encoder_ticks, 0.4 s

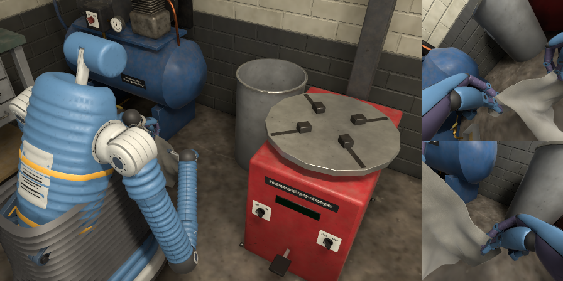R joints 27 18 -27 118 14 -60 41, 631 -31 267, 5 46 -89, 100 3 7, 0, tips 17 34 144, 25 44 143, 6 44 143, -9 36 57. L joints 42 33 -40 135 0 -93 47, 605 139 393, 12 6 -99, -99 1 -12, 0, tips 13 -39 144, 25 -48 144, 4 -47 141, -10 -36 57. Torso joints 30. Camera -512 -952 1584, 66 43 -62, 54 -84 -1
2354,2256,1741,3393,2209,1366,2513,0,17,34,144,25,44,143,6,44,143,-9,36,57,2523,2418,1592,3579,2049,984,2586,0,13,-39,144,25,-48,144,4,-47,141,-10,-36,57,30

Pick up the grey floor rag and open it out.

2362,2280,1731,3471,2114,1247,2518,0,19,78,133,17,25,132,4,23,129,-9,36,57,2518,2413,1584,3574,2046,998,2603,0,19,-81,131,18,-26,132,5,-30,131,-9,-35,58,30
